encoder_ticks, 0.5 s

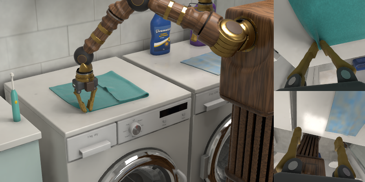R joints 118 18 70 100 114 76 -105, 427 -36 1036, 0 0 -100, 0 -100 0, 100. L joints 124 33 -27 80 11 -38 -54, 411 581 869, 0 0 -100, -7 -100 0, 5. Torso joints 404. Camera -969 1356 1628, 74 -54 -40, -59 -81 0
3388,2250,2848,3189,3345,2911,853,100,3459,2428,1741,2955,2168,1614,1435,5,404

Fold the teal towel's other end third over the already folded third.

3388,2250,2848,3190,3344,2911,853,100,3558,2368,1701,3044,2161,1601,1458,0,404
